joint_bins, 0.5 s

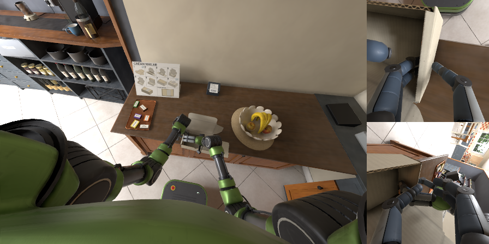R joints -21 -9 101 13 -67 -76, 443 54 111, 16 87 -47, -31 50 81, 21, tips 0 -20 146, 12 18 147, -12 18 146. L joints -19 8 80 -21 -96 -72, 492 81 29, 0 -31 -95, -1 95 -31, 14, tips 0 16 146, 12 -14 146, -12 -16 147. Torso joints 764. Base. Camera 100 12 924, 50 9 -86, 18 -98 0

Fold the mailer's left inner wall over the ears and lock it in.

128 128 128 128 128 128 41 128 128 128 128 128 128 128 128 128 128 128 128 128 128 128 64 128 131 129 128 123 129 128 121 128 128 128 128 128
